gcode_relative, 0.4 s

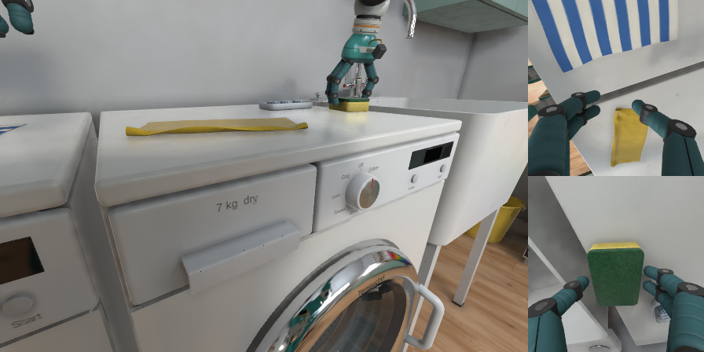R 615 -596 31, 19 -5 -98, 27 96 0, 76, tips 0 -47 146, 12 46 147, -12 46 147. L 528 21 125, 18 -6 -98, 93 -31 19, 44, tips 0 31 145, 12 -30 147, -12 -30 146. Camera 170 -49 64, 79 -50 -35, -53 -85 0

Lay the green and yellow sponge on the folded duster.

T1 G91 G1 X0.1 Y-0.4 Z-6.9 A0.0 B0.0 C0.0 S70.0
T1 M100 (index) 0.0 -3.6 0.0
T1 M100 (middle) 0.0 -2.5 0.0
T2 G91 G1 X0.0 Y-0.1 Z0.0 A0.0 B0.0 C0.0 S43.9
